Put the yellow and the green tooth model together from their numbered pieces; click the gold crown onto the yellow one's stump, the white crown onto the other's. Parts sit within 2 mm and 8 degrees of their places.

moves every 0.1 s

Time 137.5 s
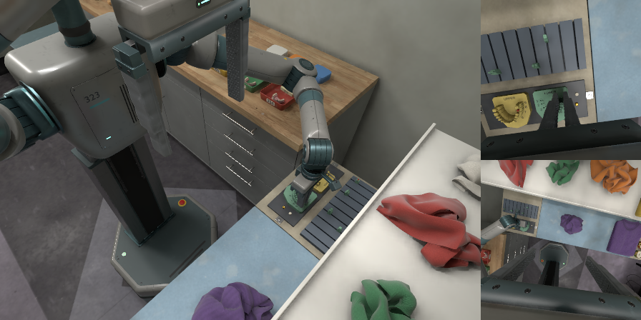C551 R487569322500600500435500424128e418541292 L553718379500600500429500429013e549648464

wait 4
L498499501
hold
L497500501
L498501501
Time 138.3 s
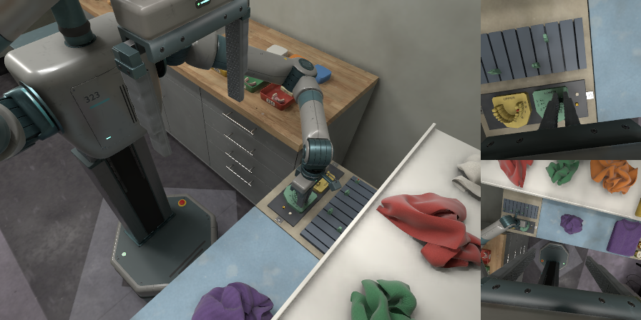C551 R487569322500600500435500424128e418541292 L553719379500600500429500429013e549648464

L498502500
L499504500
L499505500
L499506500
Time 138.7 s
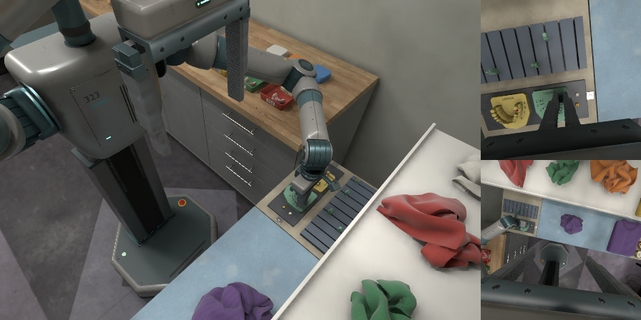C551 R487569322500600500435500424128e418541292 L552720379500600500429500429013e549648464

L499506500
L499506500
L499505500
hold
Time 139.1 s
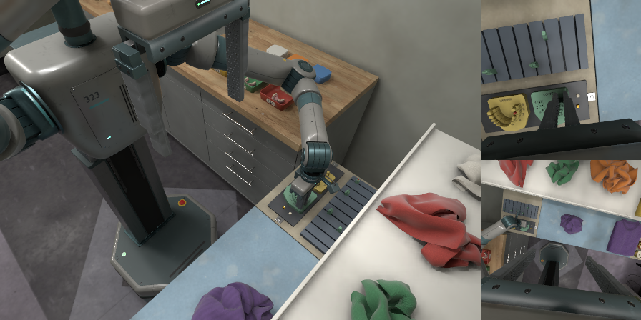C551 R487569322500600500435500424128e418541292 L552722379500600500429500429013e548649464

hold
hold
L498500500500500500515
hold
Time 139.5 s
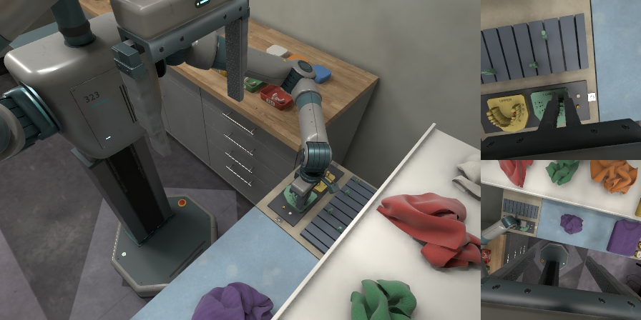C551 R487569322500600500435500424128e418541292 L552722379500600500429500429027e548649464

hold
hold
L499495500
L499490500
L500483500500499500500
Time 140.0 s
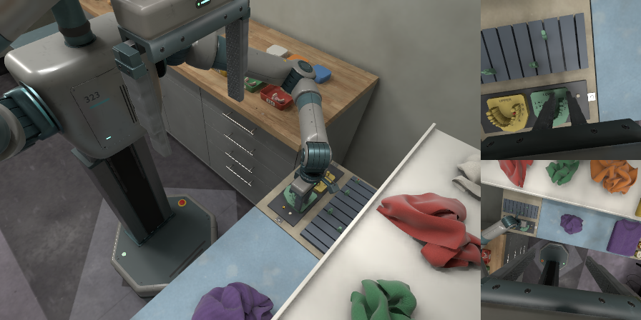C551 R487569322500600500435500424128e418541292 L552722379500600500429500429028e548649464

L501477500500498500500
L507476503500491500500
L516481506500482500500
L528487510500470500500
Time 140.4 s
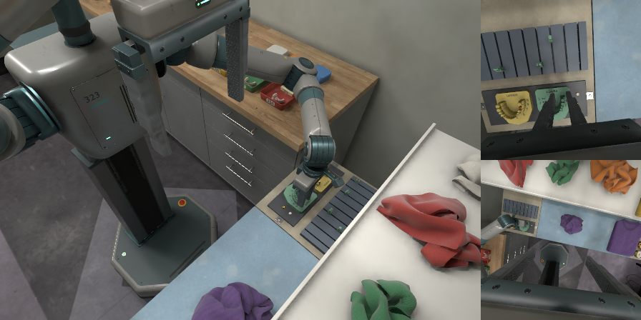C551 R487569322500600500435500424128e418541292 L554716380500600500434500424028e549647465

L540492513500459500500
L550496516500448500500
L558498519500441499500e501496503
L561499521500437499500
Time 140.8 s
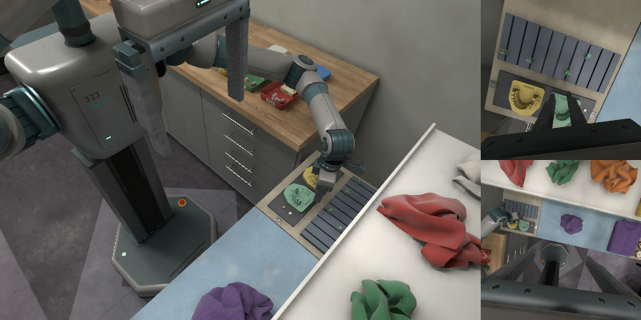C551 R487569322500600500435500424128e418541292 L568714384499600500477500403028e549646467

L562498521500435499500
L559498521500438499500
L554498519500443499500
L545500516500452499500
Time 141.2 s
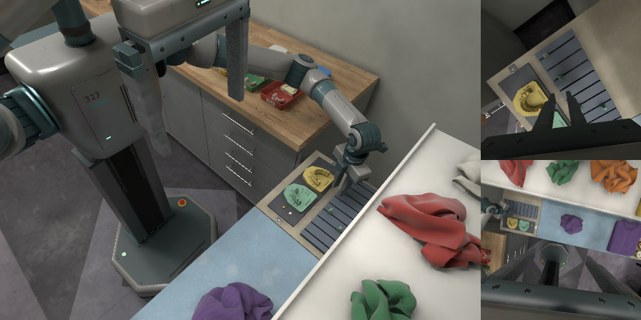C551 R487569322500600500435500424128e418541292 L587714390499600500542500409028e549645467

L534503512500463499500
L523505507500475499500
L512506504
L505505502
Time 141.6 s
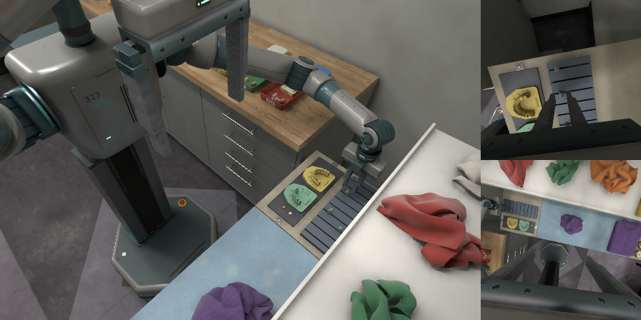C551 R487569322500600500435500424128e418541292 L596716393499600500570500428028e550646464

hold
hold
hold
hold
L499506499
